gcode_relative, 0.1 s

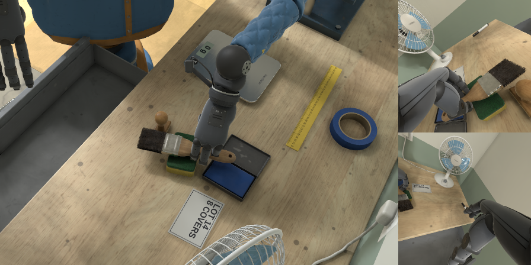R 515 -198 441, 0 0 -100, 100 0 0, 96, tips 17 -13 122, 29 106 124, 6 107 125, -18 107 121. L 634 142 207, -2 -4 -100, -90 44 0, 18, tips 17 -28 123, 25 -63 124, 6 -61 125, -14 -43 56. Camera 1189 -87 1168, -52 20 -83, 23 97 9

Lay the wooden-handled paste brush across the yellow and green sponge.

T2 G91 G1 X0.6 Y-0.4 Z-0.6 A0.0 B0.0 C0.0 S3.3
